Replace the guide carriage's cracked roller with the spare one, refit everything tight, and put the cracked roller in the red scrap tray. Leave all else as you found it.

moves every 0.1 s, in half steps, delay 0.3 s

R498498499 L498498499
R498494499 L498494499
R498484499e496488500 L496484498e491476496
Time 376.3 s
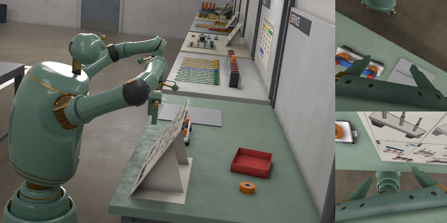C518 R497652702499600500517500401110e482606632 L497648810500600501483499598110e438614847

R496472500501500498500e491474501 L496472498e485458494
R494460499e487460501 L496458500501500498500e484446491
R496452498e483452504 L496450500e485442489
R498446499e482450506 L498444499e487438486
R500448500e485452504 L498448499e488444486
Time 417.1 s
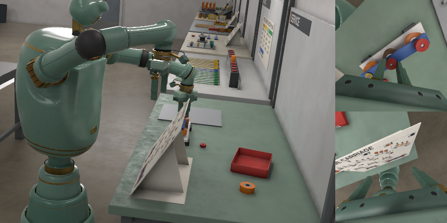C518 R502610642499600501474500403110e449561594 L534671776501600500566499575029e479612824

L498500499500384500500
L498500499500382500500
L498500499500384500500
L498500499500384500500
L500500500500382500500
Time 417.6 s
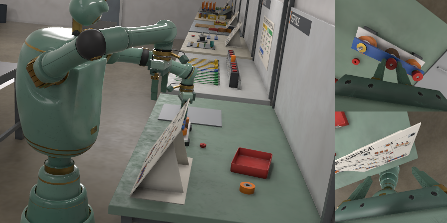C518 R502610642499600500474500403110e449561594 L535671777500600501462499592029e479610824

L498500499500382500500
L498500499500400500515
L500500500500482500510
L500502500500570500500
L500500500500610500500
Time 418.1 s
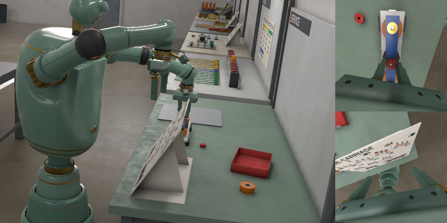C518 R502610642499600500474500403110e449561594 L534671777499600500401499512029e479609824

L500500500500616500500
L500500500500618500500
L500500500500616500500
L498498499500618500500
L498498499500618500500
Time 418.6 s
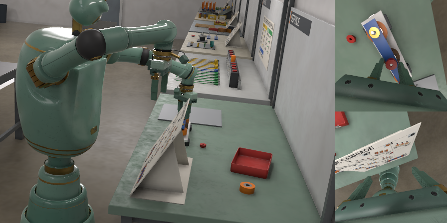C518 R502610642499600501474500403110e449561594 L535671777500600500447500585039e479610824

L500500500500618500500
L500498500500616500500
L497498501500616500500
L498498499500616500500
L500500500500616500500
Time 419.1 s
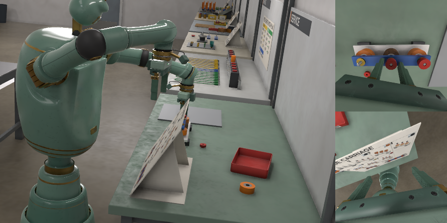C518 R502610642499600501474500403110e449561594 L534671777500600500553500585039e479612824

L500500500500618500500
L499500502500616500500
L497498501501618498500
L498498499501616498500
L500500500500616500500
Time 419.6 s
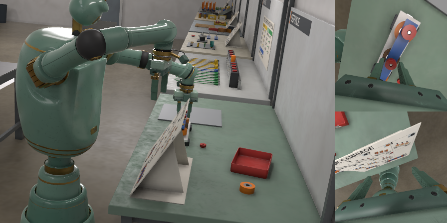C518 R502610642499600501474500403110e449561594 L534671777500600500600500491039e479614823

L500500500500618500500
L500498500500618500500
L498498499500618500500
L498498499500616500500
L500500500500616500500
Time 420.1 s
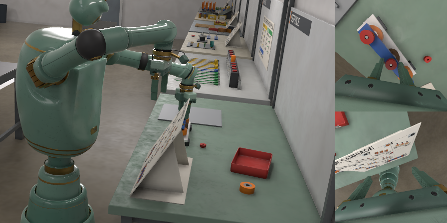C518 R502610642499600500474500403110e449561594 L534671777500600500536500407039e478617823

L499500502500618500500
L499500502500616500500
L500500500500600500480
L498500499500518500500
L498498499500430500500
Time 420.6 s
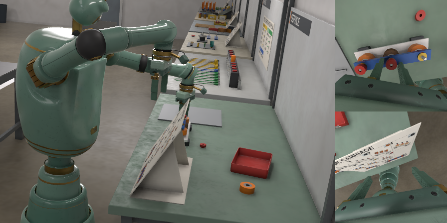C518 R502610642499600501474500403110e449561594 L534671778499600500432500426039e478619822

L499498502500390500500
L500500500500382500500
L500500500500382500500
L500500500501384498500
L500500500501382498500
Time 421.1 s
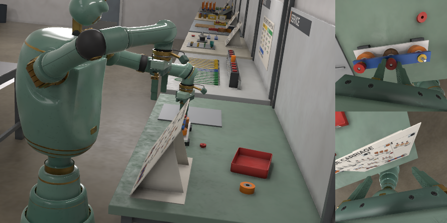C518 R502610642499600500474500403110e449561594 L534671777499600500477499403027e478618823

L500500500500382500500
L500500500500384500500
L500498500500382500500
L500498500500382500500
L499498502500384500500
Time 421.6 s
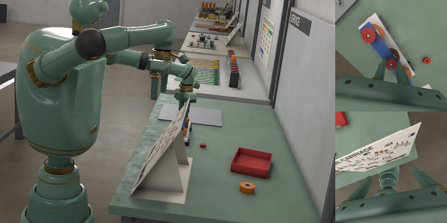C518 R502610642499600500474500403110e449561594 L534671777500600500576500436027e478615823

L499498502500384500500
L499498502500384500500
L499500502500384500500
L500500500500382500500
L500500500500382500500
